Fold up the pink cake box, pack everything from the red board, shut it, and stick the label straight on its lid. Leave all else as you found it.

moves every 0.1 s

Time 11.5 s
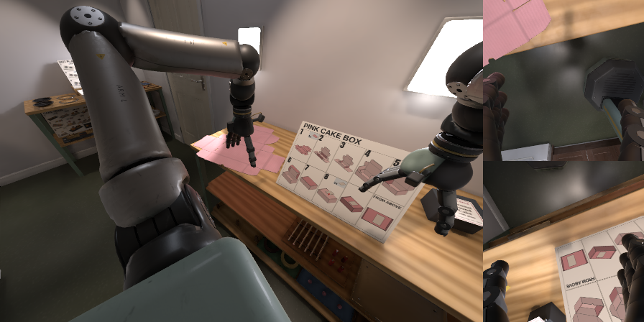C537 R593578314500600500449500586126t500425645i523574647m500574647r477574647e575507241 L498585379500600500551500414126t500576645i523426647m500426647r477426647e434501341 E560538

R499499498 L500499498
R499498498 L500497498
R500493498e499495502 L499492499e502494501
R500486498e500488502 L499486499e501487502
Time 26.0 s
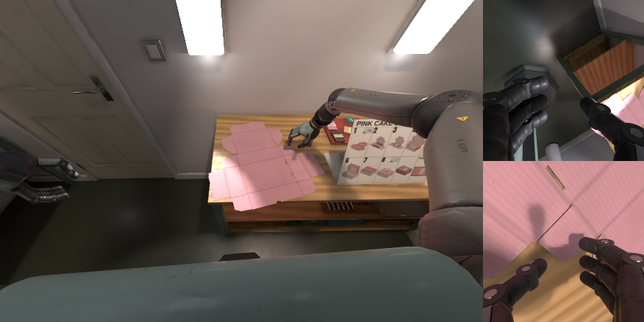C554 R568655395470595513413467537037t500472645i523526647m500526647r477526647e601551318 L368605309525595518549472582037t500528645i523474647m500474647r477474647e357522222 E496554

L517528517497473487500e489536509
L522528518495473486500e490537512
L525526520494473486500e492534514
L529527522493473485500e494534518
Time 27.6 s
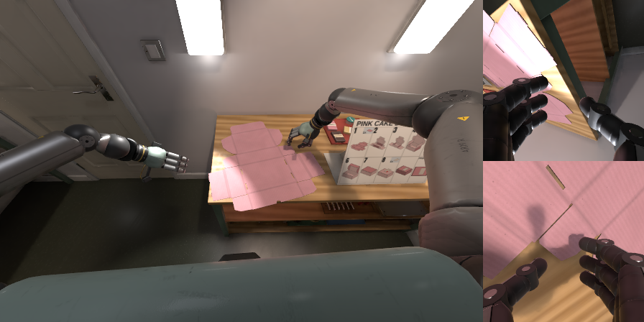C554 R568655395470595513413467537037t500472645i523526647m500526647r477526647e601551317 L435640351557578525421544542037t500528645i523474647m500474647r477474647e359564266 E496554

L542503515487482494500e516500535
L539502513487482495500e517497534
L537502512487483496500e519495534
L534501511488484497500e520493533
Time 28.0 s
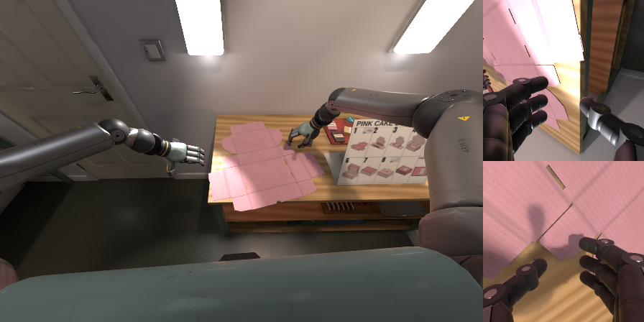C554 R567655395470595513413467537037t500472645i523526647m500526647r477526647e601551317 L451641357556579525417555510037t500528645i523474647m500474647r477474647e366563280 E496554

L531501509490484498500e519492529
L527501508491485498500e519491527
L524500507491486498500e519489525
L521499507492486499500e518488522
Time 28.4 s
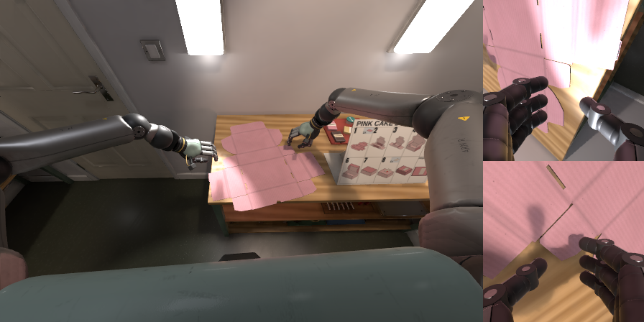C554 R567655395470595513413467537037t500472645i523526647m500526647r477526647e601551317 L463642361553581525420557484037t500528645i523474647m500474647r477474647e373559291 E496554

L518499507494487500500e519488522
L515500506495488500500e517489518
L512499505495489500500e516489516
L511499505496490500500e516489515
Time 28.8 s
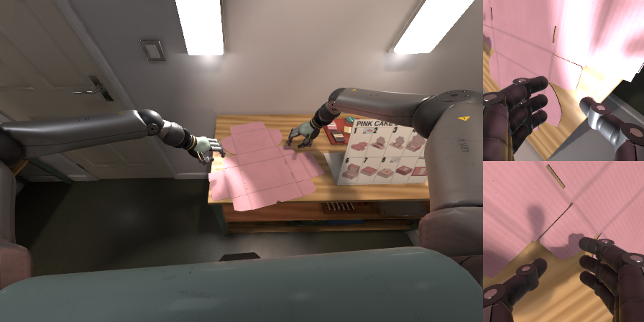C554 R567655395470595513413467537037t500472645i523526647m500526647r477526647e601551317 L469642365548583527424555465037t500528645i523474647m500474647r477474647e380553299 E496554

L508499505497491500500e514491513
L506498504497492500500e512492511
L505499502498493500500e510493508
L504499502499495500500e508493507
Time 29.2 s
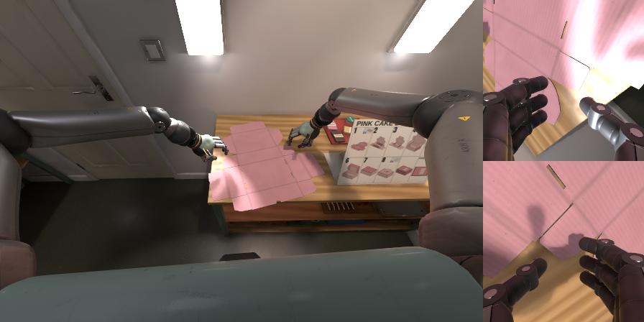C554 R567655394470595513413467537037t500472645i523526647m500526647r477526647e601551317 L471642367545585529428553455037t500528645i523474647m500474647r477474647e385549303 E496554

L503499501499496500500e509495506
L502499501499497500500e505499504
Le504499503
hold
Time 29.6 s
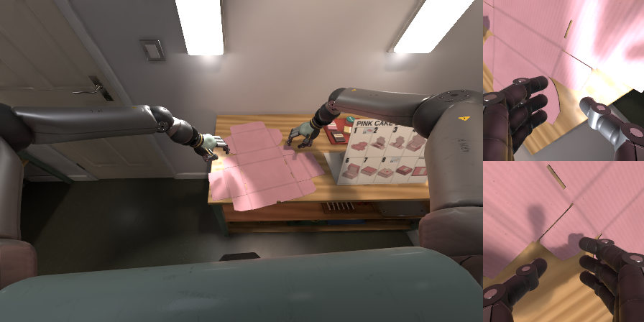C554 R567655394470595513413467537037t500472645i523526647m500526647r477526647e601551317 L472642367543585530430553452037t500528645i523474647m500474647r477474647e386548304 E496554

hold
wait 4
L499499499
L498499499
hold
